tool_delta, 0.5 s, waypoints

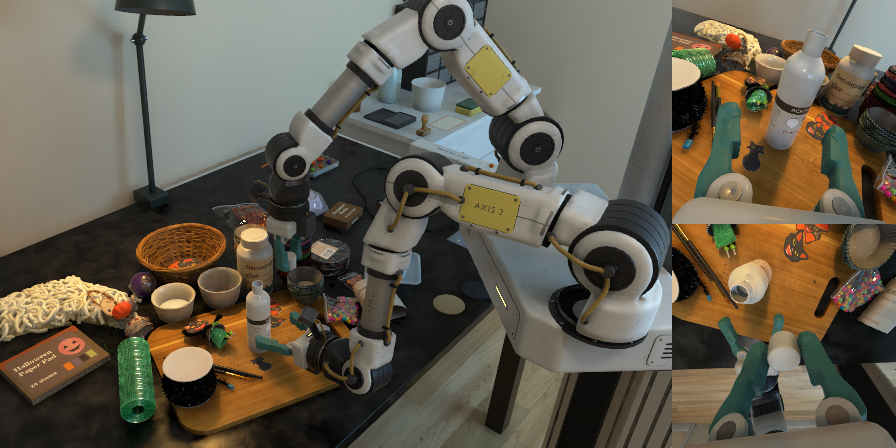R -58 625 920, 1 100 0, 47 0 88, 24. L -71 743 863, -77 13 63, 63 0 77, 72. Camera 1598, 2 52 86, 100 -4 0

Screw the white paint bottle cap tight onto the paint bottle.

R543468486500500413490 L497513563505499499500
